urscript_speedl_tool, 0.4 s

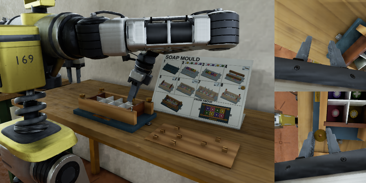R -22 259 784, -34 93 12, 33 0 94, 26. L -331 261 1072, 0 100 0, 96 0 -27, 38. Base. Camera 1233, 0 29 96, 100 0 0

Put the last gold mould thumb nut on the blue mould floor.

speedl(in_tool([-0.026, 0.000, 0.064, 0.00, 0.00, 0.00]), a=5) # right
rq_move(255) # right
speedl(in_tool([0.000, 0.000, 0.000, 0.00, 0.00, 0.00]), a=5) # left
rq_move(167) # left
set_base([0.000, 0.000, 0.000])
